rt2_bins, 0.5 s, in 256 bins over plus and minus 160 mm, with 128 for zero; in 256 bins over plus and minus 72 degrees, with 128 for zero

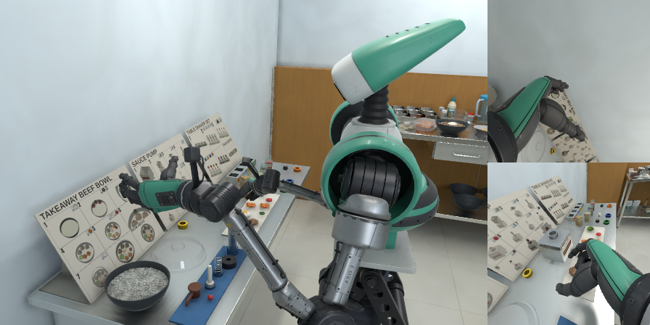R 423 -283 163, 70 -1 -71, -2 -100 0, 42, tips 16 7 124, 15 86 126, 6 44 74, -10 40 66, -22 39 59. L 478 248 471, 56 -83 10, -81 -51 28, 96, tips 15 12 123, 21 -106 124, 4 -106 125, -13 -107 122, -28 -104 102. Base. Camera 83 987 797, 22 -91 -35, -97 -24 1

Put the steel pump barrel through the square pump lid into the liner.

0 88 199 125 128 127 133 143 128 128 128 128 128 128 128 128 128 128 128 128 128 128 128 128 128 128 128 128 128 0 128 128 128 128 128 128 128 128 128 128 128 128 128 128 128 128 128 128
